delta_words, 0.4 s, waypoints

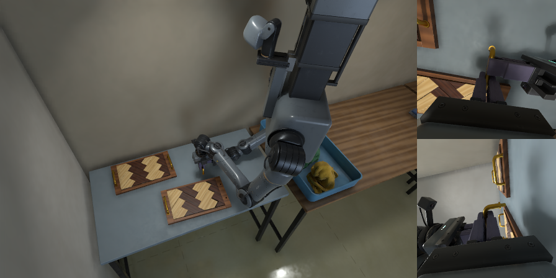R 1 1217 900, -94 -5 -33, -5 100 -1, 9. L 6 1218 864, 0 100 1, 94 -1 33, 10. Camera 1305, 3 75 66, 100 -4 0

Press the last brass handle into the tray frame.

R right 0 open 15 L right 0 close 10
